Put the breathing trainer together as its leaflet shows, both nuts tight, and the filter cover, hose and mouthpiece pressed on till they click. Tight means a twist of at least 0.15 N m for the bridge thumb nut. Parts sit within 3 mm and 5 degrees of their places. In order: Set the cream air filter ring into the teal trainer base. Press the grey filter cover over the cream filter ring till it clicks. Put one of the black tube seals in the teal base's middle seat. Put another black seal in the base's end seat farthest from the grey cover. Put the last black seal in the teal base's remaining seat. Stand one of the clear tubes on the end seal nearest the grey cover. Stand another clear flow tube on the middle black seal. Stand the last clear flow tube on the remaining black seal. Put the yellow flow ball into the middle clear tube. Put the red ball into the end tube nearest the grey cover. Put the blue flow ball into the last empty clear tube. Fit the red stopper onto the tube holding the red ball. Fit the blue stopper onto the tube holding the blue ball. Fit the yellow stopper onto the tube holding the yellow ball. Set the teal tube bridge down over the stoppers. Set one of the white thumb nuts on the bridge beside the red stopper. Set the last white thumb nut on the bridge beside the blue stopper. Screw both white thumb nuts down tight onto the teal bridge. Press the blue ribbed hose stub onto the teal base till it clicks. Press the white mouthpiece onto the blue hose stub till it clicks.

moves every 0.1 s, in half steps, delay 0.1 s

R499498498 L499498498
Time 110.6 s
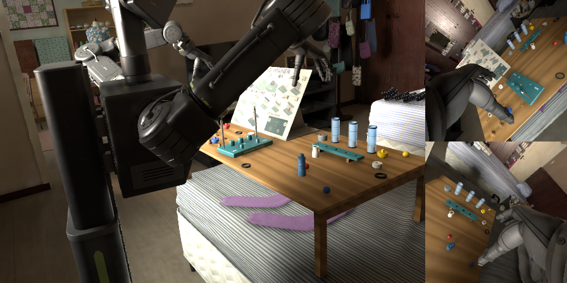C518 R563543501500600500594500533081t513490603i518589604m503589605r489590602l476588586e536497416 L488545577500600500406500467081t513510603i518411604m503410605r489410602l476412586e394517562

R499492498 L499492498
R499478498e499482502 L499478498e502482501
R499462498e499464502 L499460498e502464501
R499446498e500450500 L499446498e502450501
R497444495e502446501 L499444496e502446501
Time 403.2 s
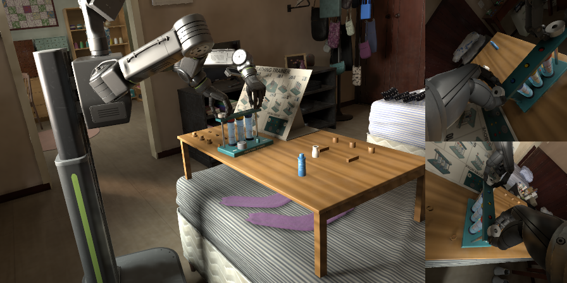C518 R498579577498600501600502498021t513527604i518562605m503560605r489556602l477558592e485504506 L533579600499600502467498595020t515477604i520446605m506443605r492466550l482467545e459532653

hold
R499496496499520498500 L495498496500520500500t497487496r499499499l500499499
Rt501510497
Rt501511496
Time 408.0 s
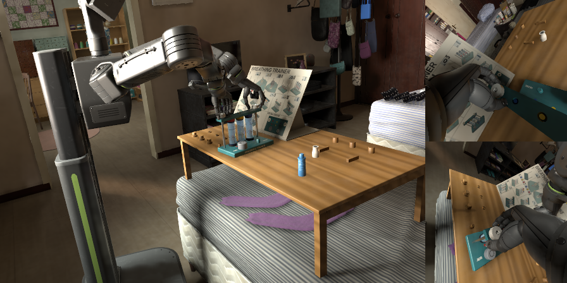C518 R498580576499600497527503596032t512519605i518563606m503563605r489562602l477565592e478510485 L532580600499600499400499493033t514482604i520437605m505437605r492467553l482467548e458512650

R498494501506420502500t500506500r500494500l500496500 L498498501502420499500t500496500i500505500
R495496503506450502500t500505500r500494500l500496500 L496498501502450501500t500497500i500499500
R494496505504490501500t500502499i500497500m500499500r500501500 L493498502502490501500t500497500
R497498503500530500500t500507497i500495499m500497499 L495498503500530500500t500497500
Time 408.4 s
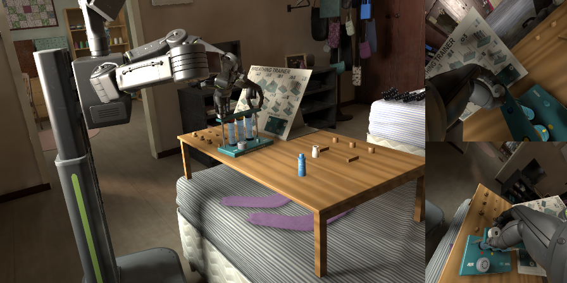C518 R498579576500600500479500598027t513524605i518563606m503564605r489554603l477559592e481520485 L533579600500600500415500447026t513477604i521440606m505436605r492467556l482467550e460513640

R497498503498568499500t501513496i499493499m500496499 L495498503500568500500t500497500
R498500501498596499500t501514495i499494498m500496499r500501500 L497498503500596500500t500502500i499501500
R495498503498616499500t501513496i499493498m500496499r500499500e489468495 L498498501500616500500t500496499i499504499m500503500r500499499
R497498503500632500500t500512496l500499500e503496505 L498498501498632501500t500490497i499507499m500505499r500500498l500500498
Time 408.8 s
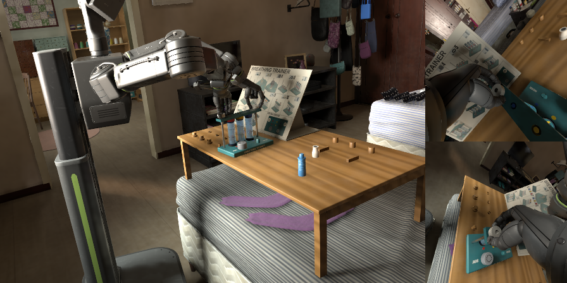C518 R498580576500600498513502599021t514527604i518560605m503562605r489557603l477558592e479517484 L532579600500600500402500478026t513476604i520439606m505436605r492467556l482467550e459514646

R499498502502644499500t500511497i500492499m500495499 L498500499498644499500t501487496i499509498m500507498r500500497l501500498
R501496502506650495500e531498557 L499498502496648499500
R501496502504652493500e537464597 L500496500497648497500i499509498r500500498l501499498
R502496501504652495500e530422635 L502496501495650496500t501489497m500506499r500500498
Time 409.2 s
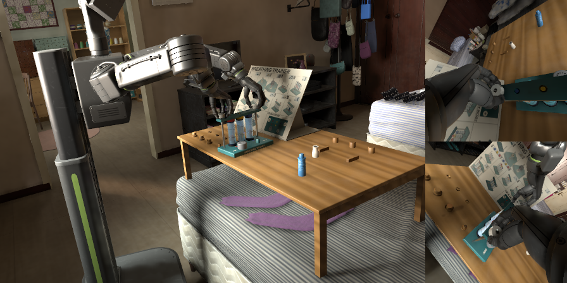C518 R497580576498600497569503572020t513528604i519560605m503562605r489556602l477558592e481516487 L532580600498600501409497541021t513473604i520441605m505438605r492466553l483467548e456520658

R502496501501648496500e515390663 L500498500495648496500r500500498l500500498
R501496496499632496500e494384663 L498498499494634498500t501488496i500507498m500505499r500500498l500500498
R501496496497608495500e482402643 L497498497494608498500
R500496494497570495500e479434598 L495498494494572498500t500487496m500504499r500500498l500500498
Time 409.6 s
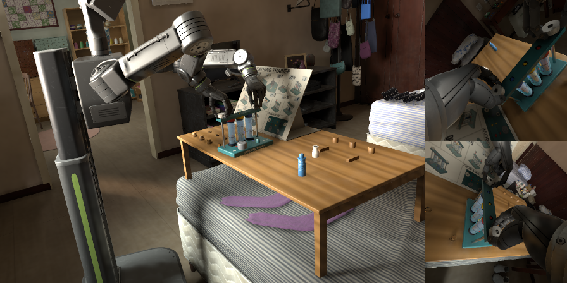C518 R498579577498600501600502495020t514528604i519560605m503562605r489556602l477558592e484502508 L533579601499600502470498595021t514474604i520441605m505439605r492467550l482467545e460533653

R500496494499532496500t500507498i499494499m500497500 L495498494496534499500t499491497i499505499m500503499
R497498495501488498500t500502500i500498500m500499500e485474508 L495498494500490500500t500498500i500501500m500501500r500500501l500500501
R497498497500450500500t500499500i500501500m500501500r500501500l500501500 L495500496502448501500t500501500i500499500m500499500l500500501
R497500497499408502500t500499500i500502500r500502500l500502500 L494500498502408501500t500501500i500498500r500500501
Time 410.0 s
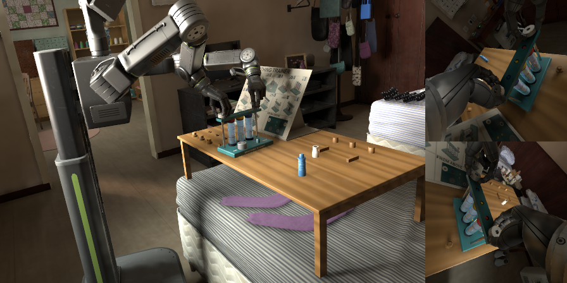C518 R498579576500600500598500479022t514526604i519560606m503562605r489556602l477558592e481494519 L533579600500600500487500599023t514475604i520441605m505439605r492467550l482467545e462535644

R496500499499378502500t499499500i500502500m500502500r500503500l500503500e500550368 L494500498500378500500t500501500i500498500m500498500e463452593
R496500499500360500500t499499500i500503500m500503500r500503500l500503500e503592338 L495498496499362498500t501501500i500497500m500497500
R499498498502354499500t499498500r500503500l500503500e494602339 L494498494497358497500t501501500i500498500
R500498494502354499500i500500499m500501500e484590368 L494498494495360496500i500499500m500501500
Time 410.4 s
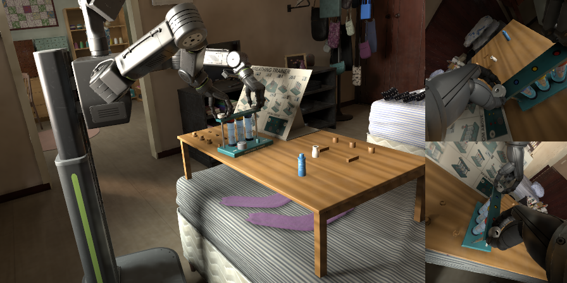C518 R497580577498600498592503538027t514524604i519563606m503565605r489560603l477561592e481497504 L533580601499600503431497572028t514478604i520438605m505436605r492467550l482467545e458529657

R502498494505358497500i500499500m500498500r500502500l500502500 L494498498495362496500t501500499i500501500
R502496499505364497500e486542443 L498496501497366497500t501500499m500502500
R503496503507372498500m500498500e500562460 L499496504499372496500t500503500r500500501l500500501
R503494505507378498500t499502500i499497500m501500500r500496500l500498500 L501496502499378496500t498499500i500503500m500503500r499500505l500501505
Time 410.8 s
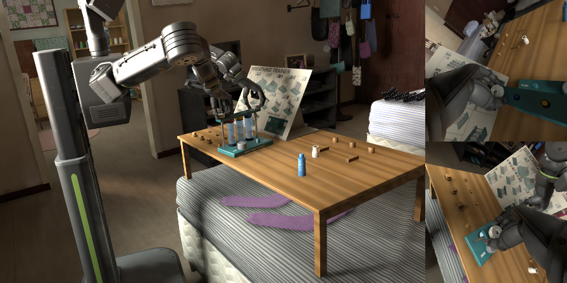C518 R497580575498600496542504591028t514523605i519563605m503563605r489562603l477563592e478508487 L532580600498600500400498509028t514479604i520439605m505438605r492467550l482467545e457515654

R503494505509390498500t499504500i499494500r500494500l500497500 L501496502501388496500t498498501i500504500m500504500
R499494502508404500500r500494500l500497500 L500496500501404498500i500504500m500505500l500500503
R499494504508434500500t499499500i500494500r500494500l500496500 L498496501502434499500t500497500i499500500m500505500
Rt499502499i500498499r500498500l500496500 L496496501t501499500i499500500m499500500
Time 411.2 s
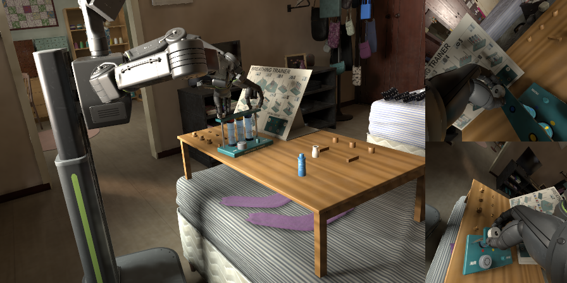C518 R498580576500600498493502600025t514523605i518558606m504563605r489556603l477560592e480518485 L533580600500600499409500458025t512478605i521442605m505441605r491467555l482468550e460512642

Rt499508498i499496499m500498500 Lt501493498i499503499m500502499r500499499l500500499
R498498501t499515496i499495499m500497500 Lt501488497i499506499m500505498r500500498l501500498
Rt500518495i500494499m500496500 Lt501486496i499508498m500508497r500500497
Rt499516495i500492498m500498499 Ll501500498
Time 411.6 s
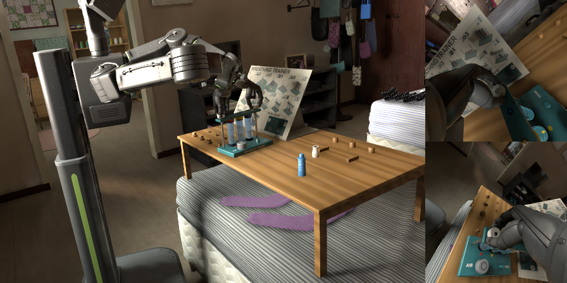C518 R498579576500600500477500597023t515524605i518557605m504562605r489554603l477557592e481521486 L533579600500600500417500445023t512476604i520442605m505441605r491466554l482467549e461512638

Ri499490497m500497499l500499500 Li499508498m500509497r500500498l501500498
R499498504501506498500t499517494i499488497 L498498501500506500500t502485495i499509498m500510497r500500498
R501498502499528498500t499519493i499488496m500496499 L498498501500528500500t502482494i499510497m499511496r500500498l500500498
R501498502499554498500t499520492i499488496m500497499 L498498501500554500500i499511497r500500498l500500498e487494544
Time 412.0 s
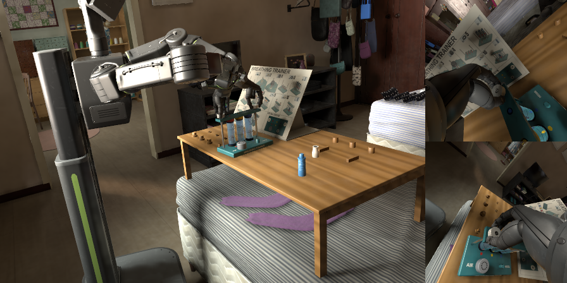C518 R498579576500600500478500598020t515526604i518557606m504560605r489554603l477556592e481521485 L533579600500600500416500446021t513475604i520442605m506441605r492467551l483467546e461512638

R501498502498584499500i499487496 L498498501498584499500r500500498
R499498502498606499500t500519493e485460489 L496498501498606499500r500499498l500499498
R499498502501624498500e494484498 L496498501498624499500
R501498502502636499500 L496498501498636499500
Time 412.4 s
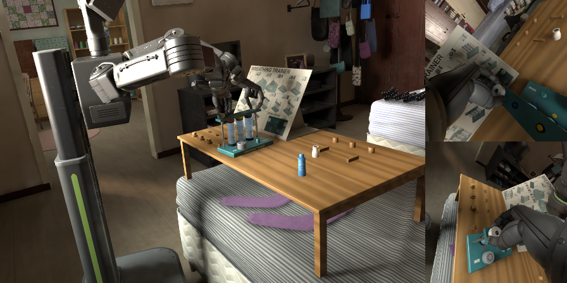C518 R497580576499600497520503598019t514527604i518557605m504561605r489554603l477556592e479516484 L533579600499600500401499486020t513475604i520442605m504442605r492466549l482467544e459512647

R504496501504642495500 L498498501498642499500
R504496501504644495500 L500498500499642498500r500499499l500499499
R504496501504646493500e538462601 L500498500497644497500
R501498502504648495500e529418638 L502498501497646497500
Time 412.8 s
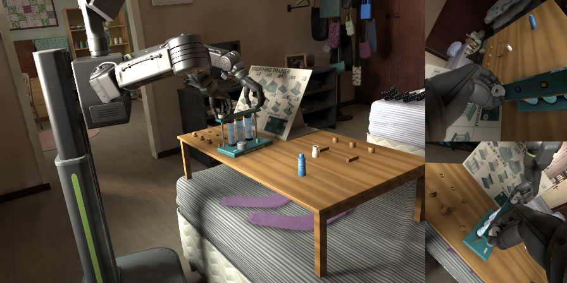C518 R497579576498600498581503559019t514527604i518557605m503561604r489554603l477556592e481515488 L532579600498600502417497556020t512475604i520443605m504442605r492465548l482466543e456520658

R502498501502642494500e511390662 L499498502494642498500
R501496498497624495500m500495499e492388658 L498498499494626498500
R502496494497596495500e480410628 L497498497494598498500t499481493m501508497r500499499
R500496494497560495500 L495498496496562499500
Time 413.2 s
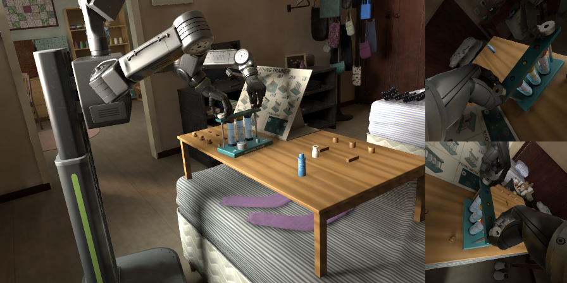C518 R498579577498600500600502491019t513528604i518557605m503561605r489554603l477556592e484502509 L533579601499600501474499597020t515476604i520443605m504443605r492465547l482465543e460533651

R498496493499526498500t501509497i499492498m500497499e486466540 L495498496498526499500t499490497i499506499m500505499
R497498495501496498500t500501500i500499500m500499500e485472514 L494498498500496500500t501499500i500501500m499501500r500501501
R497498497500474500500t500499500i500501500m500501500r500501500l500501500e485474495 L496498499501474498500t501501500i500499500m499500500
R496498499500458500500t500499500i500501500m500502500r500502500l500502500 L496500499502460499500t501501500i500498500m500499500
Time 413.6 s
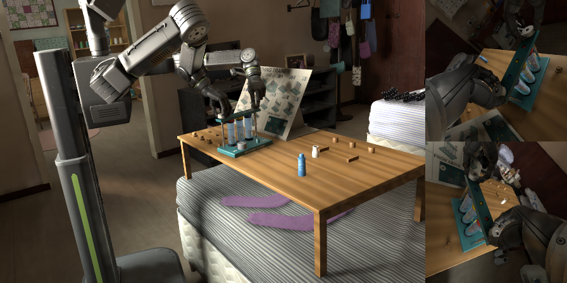C518 R498579576500600500597500475021t514526604i519558606m503562605r489554603l477556592e482494519 L533579600499600500489500599022t514477604i521442605m504442605r492465547l482465543e462535644

R496500499499436502500t499499500i500502500m500503500r500503500l500503500 L496500499500438500500t500501500i500498500m500498500
R498500499499406502500t499498500i500502500m500503500r500503500l500504500e504536399 L496500499500406500500t500502500i500497500m500497500e471464575
R496500499501378502500t498490500i500506500m500506500r500509500l500510500e507578354 L497498497500380500500t500508500i500494500m500494500r500500502l500500502
R496498499502360501500t498488499m500504500e501604337 L495496496498364499500t499509500i499496500m501495500r500500503l500501502
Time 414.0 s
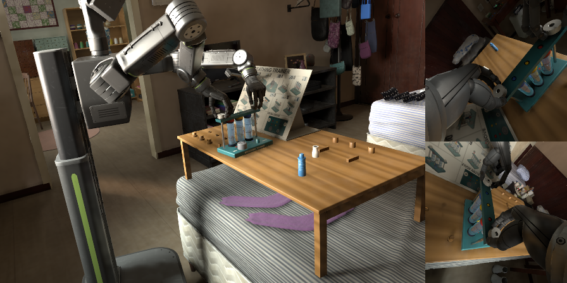C518 R498579576499600499599501510027t514523605i519561606m503565605r489558603l477560592e480493513 L533579601499600501455498589028t514480604i521439605m504440605r492465548l482465543e459533653

R499498496502360499500m500501500e489594350 L493498496497364497500t499506500r500501502l500502505
R501496496505372497500t500497500i499501500m500498500e482578386 L494498498495376496500t499502500r500501505l500501503
R501496498505398497500m500497500 L496498501495402496500
R500496500505434497500 L497496503497436497500l501500501
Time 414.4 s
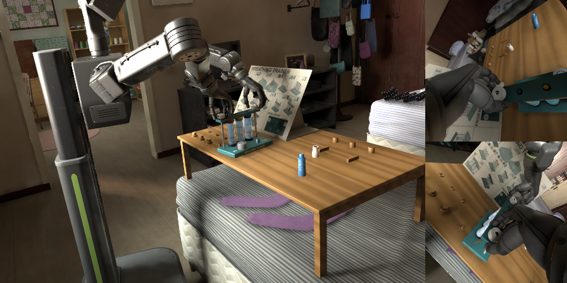C518 R498580576498600498574503567041t513513604i518565606m503568605r489565603l477567592e480506491 L533579600499600502411499546039t513487605i520436605m505435605r492466551l482467547e456517657

R501496502 Lt500499500r500500502l501500501
Ll500500501
R499498502502494499500t500504500i500495500m500496500r500495499l500497500 L498498501t500495500i500504500m500504500l500500502
R498498501t500505500i500494500m500495500r500494499 Lt500495500i500505500m500505500
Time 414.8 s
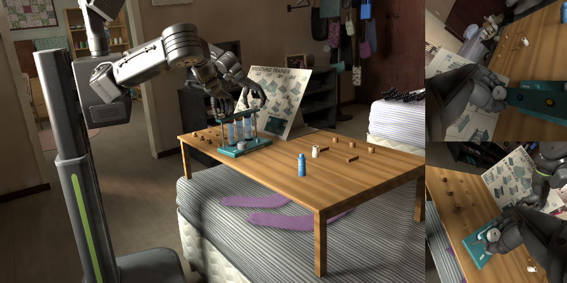C518 R498579576499600499553501585039t513514604i518565606m503565605r489565603l477567592e478509486 L533579600500600500402500520038t513486605i520436605m505435605r492466555l482467548e456512653

Ri500494500m500495500r500494500l500497500 Lt500495500i500505500m500505500
Rt500504500i500494500m500495500r500495500l500497500 Lt500496500i500505500m500505500
Rt500504500i500493500m500495500r500495500l500497500 Lt500496500i500505500m500505500
Rt500504500i500493499m500495500r500495500l500497500 Lt500498500i500505500m500505500
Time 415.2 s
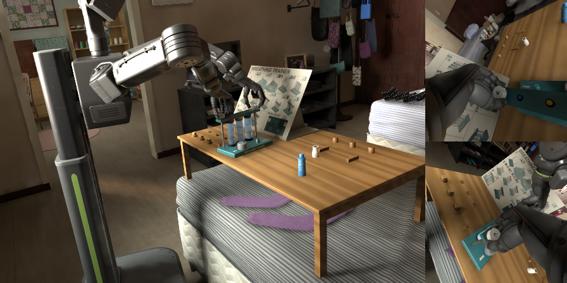C518 R498579576500600500552500586026t513519604i518557606m503559605r489557602l477563592e478509486 L533579600500600500402500520026t513481605i520443605m505442605r492466555l482467550e456512653

Rt500499500i500493499m500495500r500495500l500496500 Lt500501500i500505500m500505500
Rt500502499i500497499m501500500r500494500l500495500 Lt500497499i500502499m500501499
Rt500511497i500494498m500499499l500491500 Lt501487497i499504498m500504498r500500499l500500499
Rt501519495i499491497m500497498 Lt501479494i499508497m500507496r500500497l500500498
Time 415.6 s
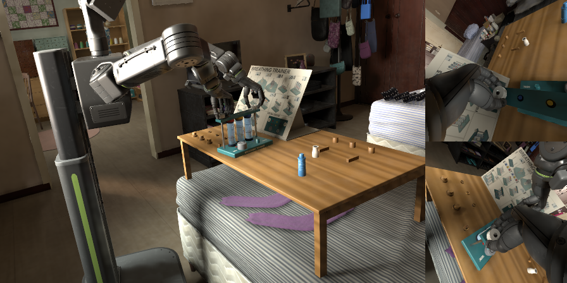C518 R498579576500600500552500586023t513519604i518553606m504556605r489551602l477558592e478509486 L533579600500600500402500520023t513481605i520445605m505445605r492466555l482467550e456512653

R498498501500512500500t502522493i499489496m500495498 L496498501500510500500t502478493i499510497m500509496l501500498
R498498501500538500500t502521494i499488496 L498498501500538500500r500500497l501499498
R499498502500566500500m500494498l500499500 L498498499500564500500t502480494i498510497l501500498
R499498502501584498500t501518495m500495498 L498498501498584499500r500500498l500500498
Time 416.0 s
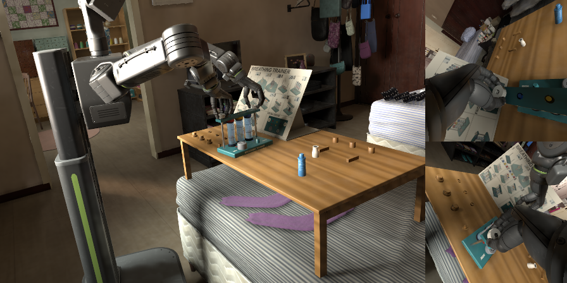C518 R498579576499600500560501580020t513522604i518553605m503556605r489549602l477551592e478509486 L533579600500600500404500529020t513478604i521445605m505445605r492466552l483466547e456513654

R499498502501594498500m501494498 L498498501498594499500r500500498l500500498
R498498499501596498500t502519494m501494498e528490571 L498498501498598499500
R498498499501598498500e525466591 L498498499498598499500r500500498l500500498
R496498499501598498500e512436610 L498498499499600498500
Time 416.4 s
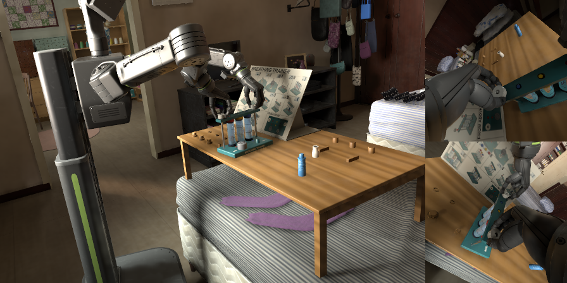C518 R498579576499600500590501543020t513522604i518553605m503556605r489549602l477551592e482510493 L533579600499600501429499570020t514478604i520445605m505445605r492467550l482466545e456523659

R496498499499598498500e501420626 L498498499499600498500
R496498499498598499500e486412634 L498498499499600498500i498511497r499499499l500499499
R496498499498588499500e478422621 L496498499498588499500
R496498499498562499500t502516495i499486495m500491497 L496498499498562499500
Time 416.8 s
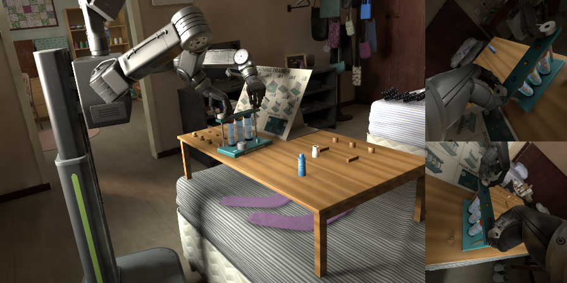C518 R498579576499600500600501499020t513524604i518554606m503558605r489549602l477551592e483499510 L533579600499600501467499594020t515478604i520445605m505446604r492466548l482466543e460533652

Lt497481493r500499499l500499500
R494498498
hold
hold
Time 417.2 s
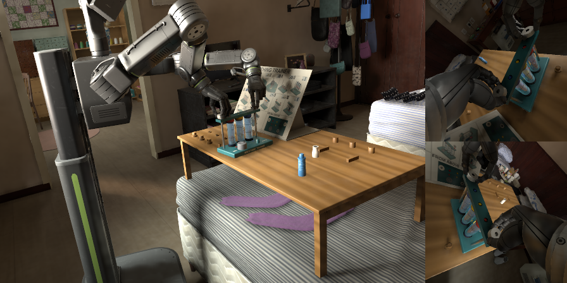C518 R498579576500600500596500473019t513524604i518554606m503558605r489549602l477551592e481493520 L533579600499600499493501600020t515478604i520444605m505446604r492465547l482465543e463535643

R494498498
hold
hold
R498498499500500500500
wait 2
Lt497481494r500499499
R498498499500500500500
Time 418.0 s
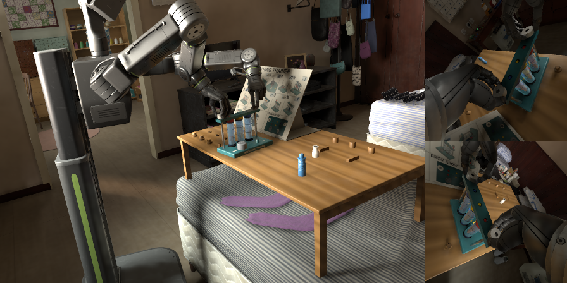C518 R499579576501600500596499472019t513524604i518554605m503557605r489549602l477551592e481493521 L533579600500600499494501600020t514477604i520444605m505445605r492465547l482465543e463535642

hold
hold
hold
R494498498499488502500t501514496i499489497m501493498e495492494 L498498501502488501500t499485496i499510497m500507498
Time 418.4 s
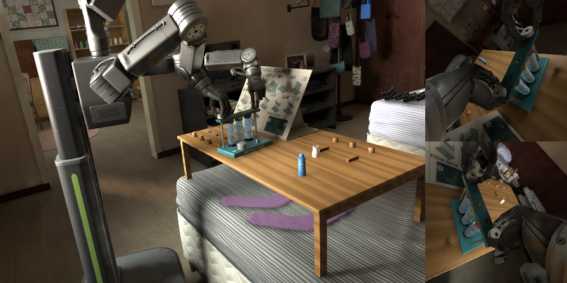C518 R499579576501600500596499472019t513523604i518554605m503557605r489549602l477551592e481493521 L533579600500600499494501600020t513477604i520444605m505445605r492464547l482465543e463535642

R494498498499476502500t500505499i500496499m500497499 L496498501502476501500t499494499i500504499m500503499
R492498498499462502500t500499500i500501500m500501500 L496498501501462498500t500501500i500499500m500499500
R494498498500448500500m500501500r500502500l500502500e492496458 L496498501501448498500i499499500
R494498498501418502500t499498500i500501500m500502500r500503500l500503500e496516417 L497498503501418498500t500501500i499498500m500499500
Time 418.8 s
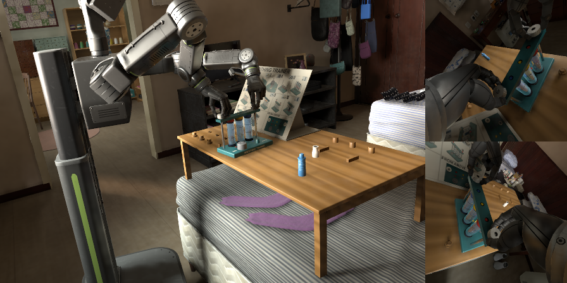C518 R498579576500600500599500484023t514522604i518556606m503558606r489549602l477551592e480492519 L533579600500600500481500598023t513479604i521443606m506443605r492464547l482465543e462534646

R496500501501388502500t499498500i500501500m500502500r500503500l500503500e506558370 L498498501500390500500t500502500i499498500m500498500
R496498501502370501500t499495500i500505500m500505500r500506500l500506500e507596341 L496498501498370499500t500505500i500495500m500495500r500500501l500500501
R496498499502362499500t499493500i499509499m500506500r500514500l500512500e499612345 L494498498496364499500t500507500i500493500m500492500r500501503l500502502
R501498496503372497500i499507499l500512500 L493498496497374497500t500505500m500494500r500503504l501503503
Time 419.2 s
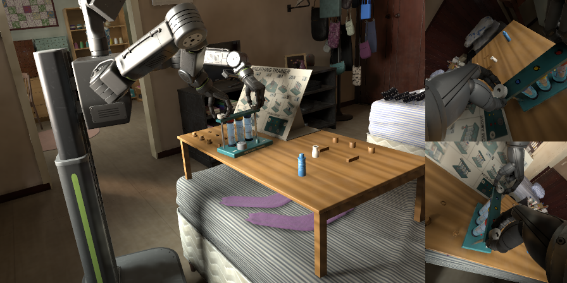C518 R497580577498600499592502539030t513518604i518560606m503562606r489555602l477557592e481497504 L533579601499600502431498573031t513482604i520438606m506439605r492464547l482465543e457528657

R501498496503388497500e484570407 L494498498497390497500i500498499r500501505l500501503e499424470
R502496499503420497500m501500500 L496496501497420497500r500500503l500500503
Lr500501503l500500502
R501496502502478499500 Lr500500502
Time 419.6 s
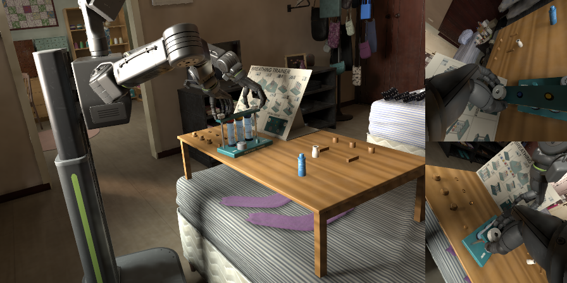C518 R498579576500600499557501582039t512514604i517565605m503565606r489565602l477567592e479509487 L533579600500600500403500525039t513486604i520435605m506435605r492466552l482467547e456515655

Rt500502500i500499500m500498499r500498500 L498498501t500498500i500501500m500501500r500500503l501500502
Rt500505500i500495500m500494499r500495500l500497499 Lt500495500i500504500m500505500
Rm500495500
Rt500504500i500496500m500496500r500495500l500496500 Lt500496500i500504500m500505500l500500501
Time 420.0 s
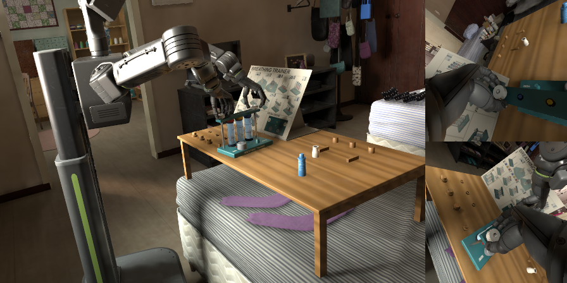C518 R498579576500600499552500585035t512516604i517564605m504563605r489563602l477566592e478510486 L533579600500600500402500520035t513484604i520437605m506436605r492466555l482467549e456513654

Rt500504500i500496500m500496500r500495500l500494500 Lt500496500i500503500m500505500
Rt500501500i500496500m500495500r500495500 Lt500496500i500504500m500505500
Rt500498500i500496500m500496500r500495500l500495500 Lt500496500m500505500
Ri500496500m500496500r500495500l500495500 Lt500501500i500503501m500503500
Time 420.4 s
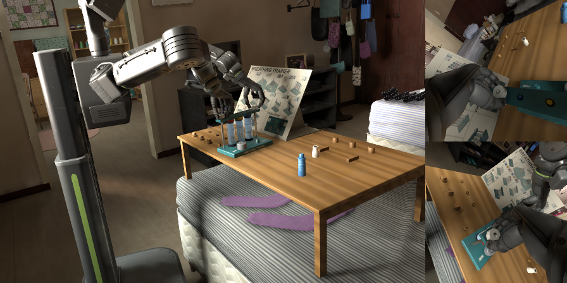C518 R498579576500600500552500585026t512519604i517557605m504556605r489556602l477559592e478510485 L533579600500600500402500520025t513480605i520442605m506443605r492466556l482467550e456513654

R498500501500502500500t500499500i500496500m500501500r500495500l500495500 Li500503501m499500500
R496500499500524500500i500496500m500501500r500495500l500495500 L498500501500522500500i500505500m500499500
R496500499500552500500i500496500r500495500l500495500 L496500501500552500500t500495499i500502499m500503499
R498498501500576500500t501507499i500498499m500497499r500499500l500498500 L496500501500576500500t501487497i499505498m500507498r500500498l500500498
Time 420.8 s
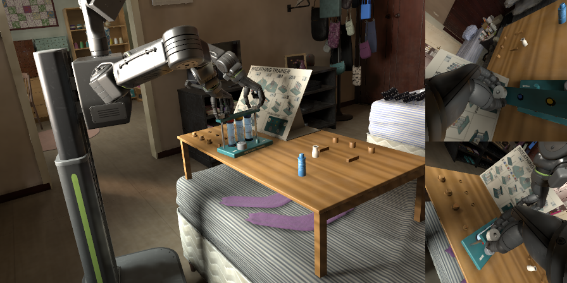C518 R498579576500600500557501582026t512517604i517554606m504556605r489550602l476552592e478510486 L533579600500600500403500525025t513481605i520444606m505443606r492466556l482467550e456514654

R498498501501590498500t501514497i500494498m500495499 L498500501500590500500t502480494i498509497m499510496
R498498501501596498500t502520495i500490497m500493498 L499498502498596499500i498510497r500500497l501500498
R498498499501598498500t502519495i499490497e527480582 L498498501499598498500t500482495m500509496l501500498
R498498501501598498500t502519494i499488496m500491497r500499500l500499500e520450598 L498498501499600498500t499481494i499511496m500509496r500500498
